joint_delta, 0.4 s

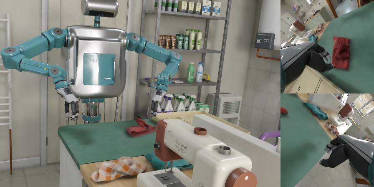R joints 51 61 -68 113 42 -54 43, 465 -251 982, 0 0 -100, 96 29 0, 36, tips 15 22 124, 21 72 126, 4 72 126. L joints 44 67 -70 114 56 -36 15, 407 239 949, -1 -7 -100, -79 61 -3, 20, tips 15 -29 125, 21 -64 126, 4 -65 126. Torso joints 428. Base. Camera 1821 -576 1417, -87 44 -21, 44 90 7

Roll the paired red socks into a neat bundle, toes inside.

R501501500501501499500499t500500500i500501500m500500500 L566479438456637494265499t500500500i500500500m500501500 B500500500
